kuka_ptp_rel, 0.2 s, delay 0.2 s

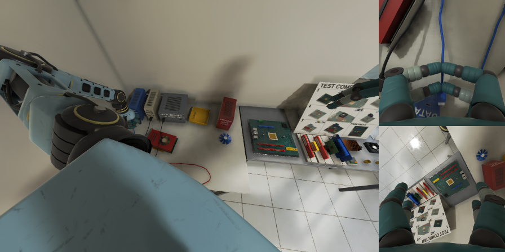R joints 94 27 -66 68 -96 115 131, 554 -173 426, 0 0 -100, 0 100 0, 112, tips 19 -66 131, 19 66 131, -19 66 131, -19 -66 131. L joints 46 102 -102 92 111 -42 -55, 192 556 42, -9 -15 -99, -86 50 0, 0, tips 19 5 108, 19 -6 109, -19 -7 108, -19 6 108. Torso joints 803. Base. Head 40 58. Camera 106 46 689, 40 34 -85, 64 -77 0

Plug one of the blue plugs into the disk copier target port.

R: PTP_REL {A1 -0.02, A2 0.06, A3 0.01, A4 0.06, A5 0.01, A6 0.00, A7 0.00}
L: PTP_REL {A1 -0.19, A2 2.59, A3 1.82, A4 4.57, A5 -3.33, A6 -1.17, A7 1.91}
L: SET_thumb({thumb_x 0.0, thumb_y -1.1, thumb_z 0.0})
L: SET_index({index_x 0.0, index_y 1.1, index_z -1.0})
L: SET_middle({middle_x 0.0, middle_y 1.0, middle_z -1.0})
L: SET_ring({ring_x 0.0, ring_y -1.0, ring_z -1.0})
